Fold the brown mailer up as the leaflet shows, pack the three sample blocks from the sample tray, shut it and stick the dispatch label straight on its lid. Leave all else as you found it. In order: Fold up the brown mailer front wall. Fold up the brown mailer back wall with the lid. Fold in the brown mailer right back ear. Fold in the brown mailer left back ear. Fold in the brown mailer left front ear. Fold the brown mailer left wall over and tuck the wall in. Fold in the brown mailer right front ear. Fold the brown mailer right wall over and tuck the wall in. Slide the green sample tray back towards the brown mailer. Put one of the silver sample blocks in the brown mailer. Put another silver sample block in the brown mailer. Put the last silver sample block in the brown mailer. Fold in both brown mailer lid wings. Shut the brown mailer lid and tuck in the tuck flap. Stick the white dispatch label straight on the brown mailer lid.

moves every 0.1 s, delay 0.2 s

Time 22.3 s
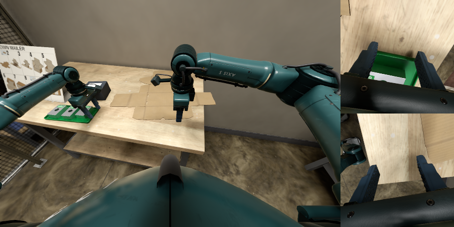C547 R513585326500600510503490599060e586540305 L406605351503600500489501401060e387554278 E500547

L543486515503499494500
L548491518504499493500
L550493519505499493500
L550493519505499493500
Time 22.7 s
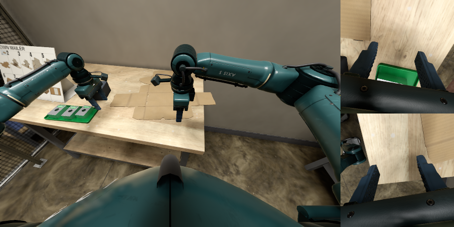C547 R513585326500600510503490599060e586540305 L423597357512599505491506401060e392553284 E500547

L550492519505499492500
R499500500 L550492519504499492500
R493500499 L550492519504499493500
R487500499 L550492519505498493500e523499516
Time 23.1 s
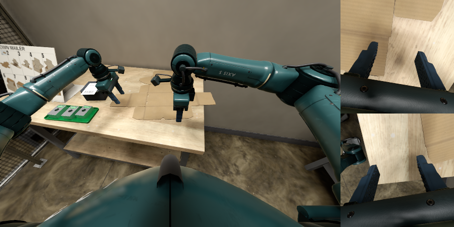C547 R513585326500600510503490599060e586540305 L445594365523597511493513401060e402555292 E500547

R484500499 L550492518505499492500
R484500500 L550492518505499492500
R485500500 L550492519505499493500
R485500499 L549492519505499493500
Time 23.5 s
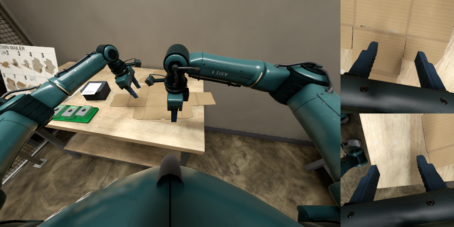C547 R507585326500600509503491599060e580539307 L467590373533593518497520402060e413555299 E500547

R484499499 L550492518505499493500
R485499500 L546492517505499493500
R491500500 L528495511503499495500
L509498504
